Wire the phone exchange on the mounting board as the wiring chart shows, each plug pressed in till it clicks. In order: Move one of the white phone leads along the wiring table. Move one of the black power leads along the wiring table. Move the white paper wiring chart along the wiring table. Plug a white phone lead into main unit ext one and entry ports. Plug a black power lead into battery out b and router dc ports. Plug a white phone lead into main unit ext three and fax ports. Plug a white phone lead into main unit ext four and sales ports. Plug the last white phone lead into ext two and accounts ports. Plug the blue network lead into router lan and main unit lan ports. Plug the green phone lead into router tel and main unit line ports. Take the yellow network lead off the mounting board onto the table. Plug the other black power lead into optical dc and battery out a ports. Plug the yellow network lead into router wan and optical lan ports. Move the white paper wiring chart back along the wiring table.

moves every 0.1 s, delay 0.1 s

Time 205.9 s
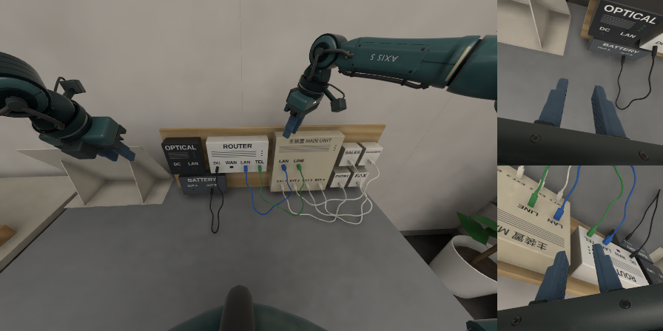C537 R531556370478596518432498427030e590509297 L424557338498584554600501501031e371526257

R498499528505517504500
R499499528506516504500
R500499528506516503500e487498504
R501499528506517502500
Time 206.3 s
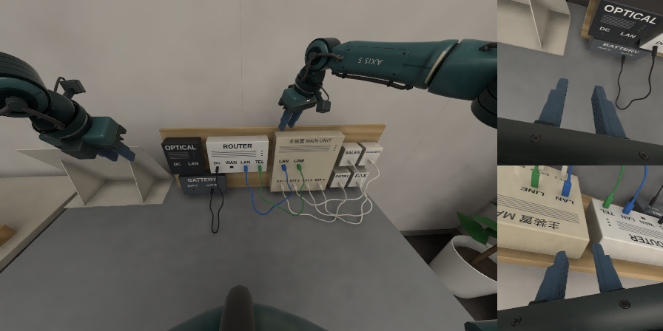C537 R531556382479593531416499446030e586509300 L424557338498584554600501501031e371526257

R500498529506517502500
R500498529506517502500
R500499528507517502500
R500499528507516502500
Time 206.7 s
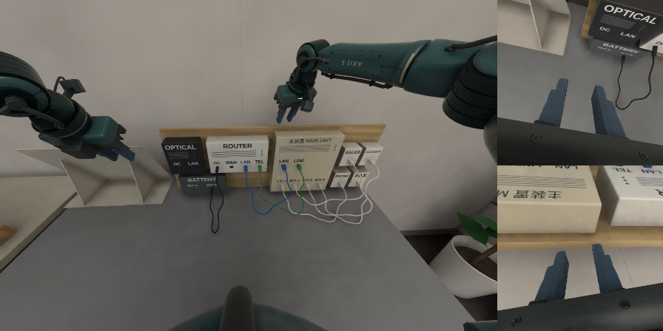C537 R532555395486589543405500470030e578509303 L424556338498584554600501501031e371526257

R500498527506515502500
R501498523505514501500
R501500518504511501500
R501500511503507501500
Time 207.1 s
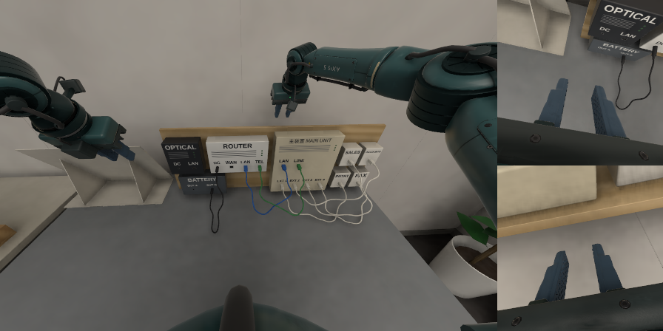C537 R533554406495585552400499491030e568512306 L424556338498584554600501501031e371526257

R501500505
hold
hold
hold
hold
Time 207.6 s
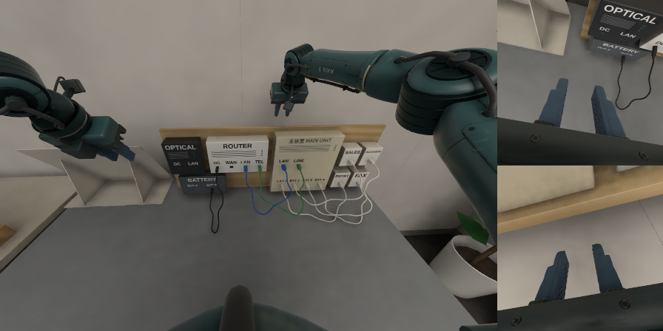C537 R533554408496584554400498495030e565513307 L424556338498584554600501501031e371526257

hold
hold
R499500500
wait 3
B499500502
B497500506
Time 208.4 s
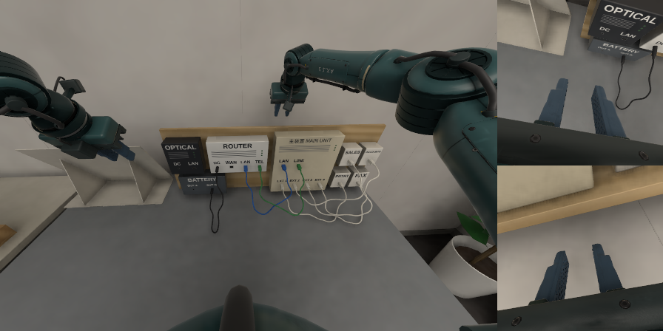C537 R533554408496584554400498495030e565513307 L424556338498584554600501501031e371526257

B494501513
R500499499 B491501520
B487501526
B484500533
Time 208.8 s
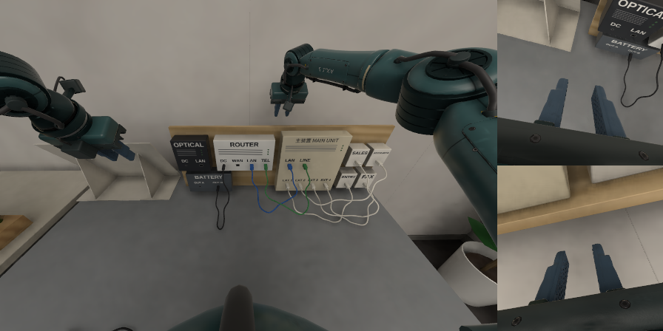C537 R533554408496584554400498495030e566513307 L424557338498584554600501501031e371526259

B481500539
B478501545
B476501550
B474500556
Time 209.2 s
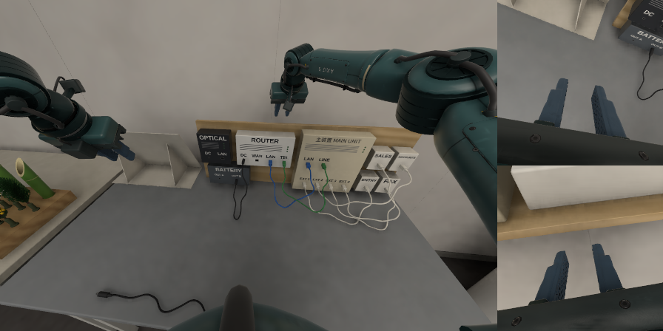C537 R533554408496584554400498495030e567513307 L424556338498584554600501501031e372526261

B471500561
B468500565
B466500569
B465500573
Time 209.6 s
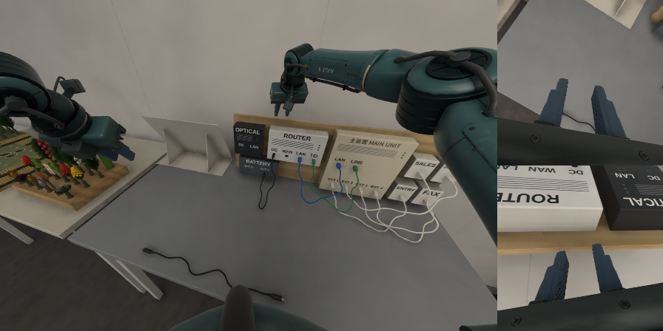C537 R533554408496584554400499495030e567513307 L424557338499584554600501501031e372526263

B464500576
B463500579
B462500581
B461500583
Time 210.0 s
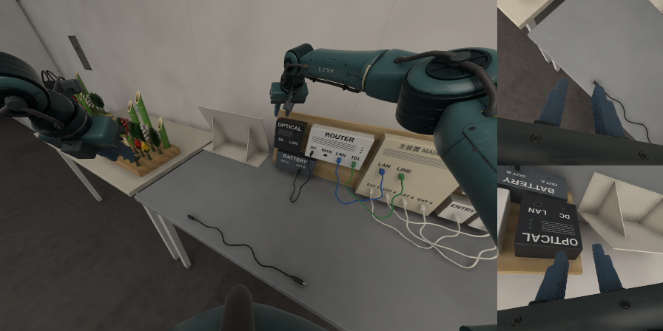C537 R533554408496584554400499495030e568513307 L424557338499584554600501501031e372526263

B460500584
B459500584
B459500584
B460499582
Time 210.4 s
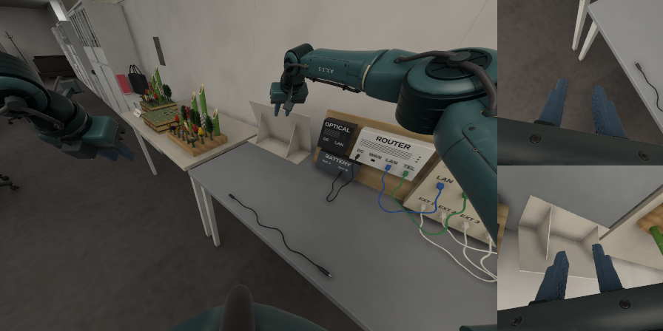C537 R533554408496584554400499495030e568513307 L424557338499584554600501501031e372526264

B461499581
B462500580
B463500578
B465500575
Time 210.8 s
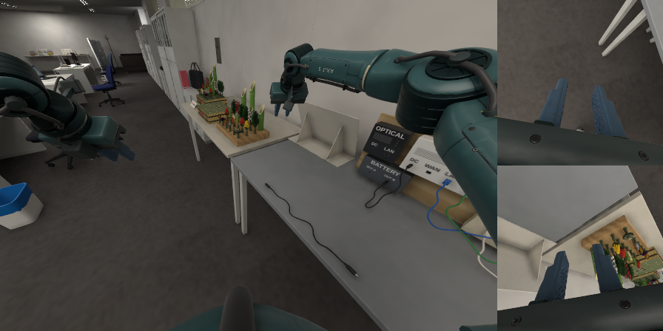C537 R533554408496584554400499495030e568513307 L424556338499584554600501501031e372526263

B466500571
B468500567
B470500563
B472501559
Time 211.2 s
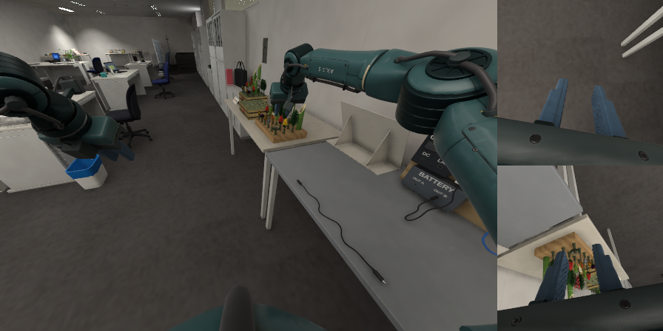C537 R533554408496584554400499495030e567513307 L424556338499584554600501501031e372526262

B474501553
B477501547
B480500542
B483500536
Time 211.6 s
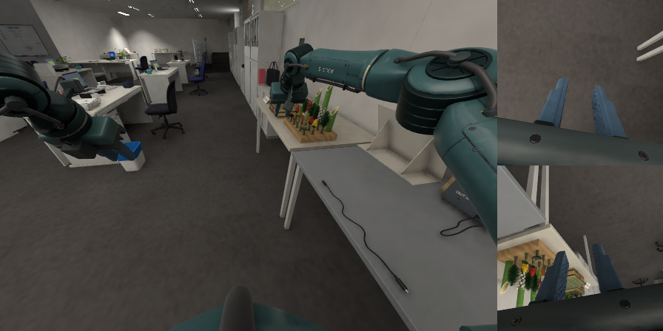C537 R533554408496584554400499495030e566513307 L424556338499584554600501501031e372526261

B486500529
B489501523
B493501517
B496500510
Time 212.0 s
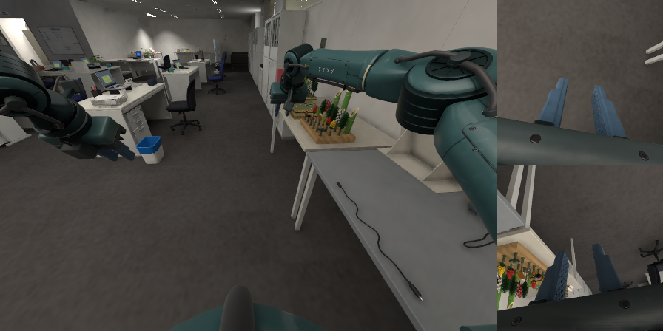C537 R533554408496584554400499495030e566513307 L424556338499584554600501501031e371526259

B498500503
B495500500
B489499499
B482499500
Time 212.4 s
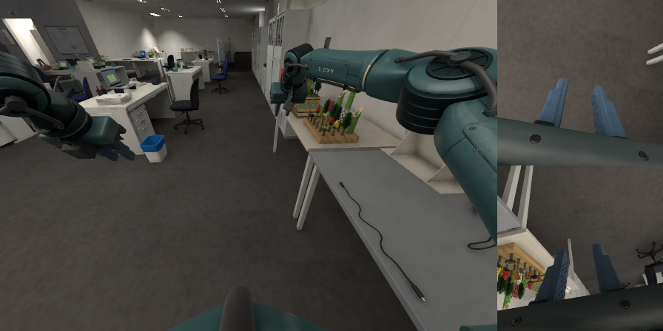C537 R533554408496584554400498495030e565513307 L424557338499584554600501501031e371526257

B475498500
B468498500
B463497500
B457497501
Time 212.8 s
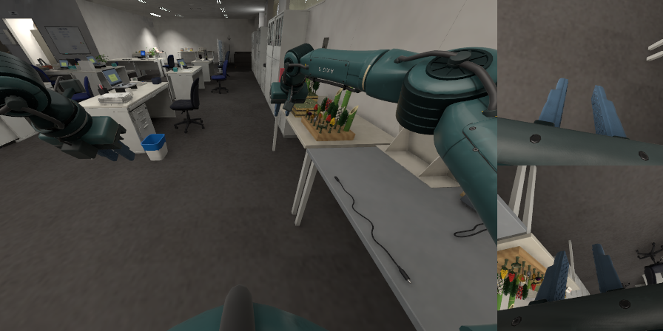C537 R533554408496584554400498495030e565513309 L424557338498584554600501501031e371526259

B451496501
B446496500
B443496500
B439495500
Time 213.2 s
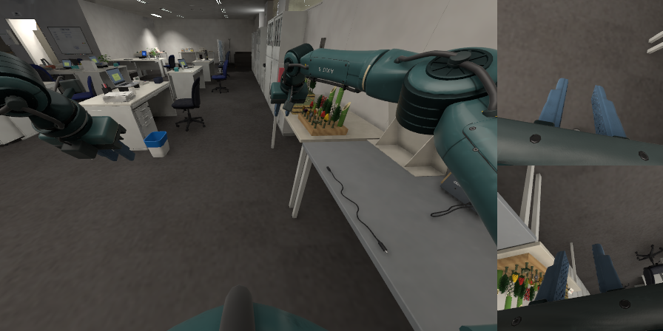C537 R533554408496584554400498495030e565513310 L424556338498584554600501501031e371526261

B436495500
B433495500
B431495500
B429494500
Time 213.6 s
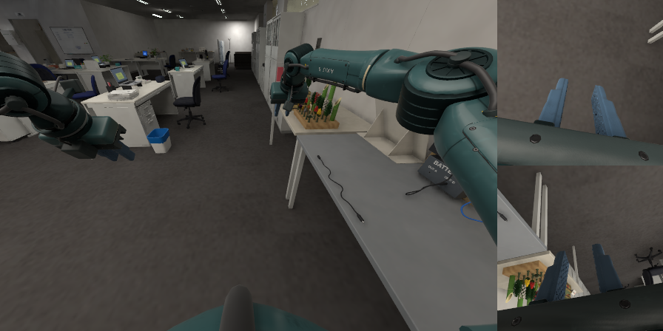C537 R533554408496584554400498495030e565513311 L424556338498584554600501501031e370526261

B428494500
B428495500
B429495500
B431495500
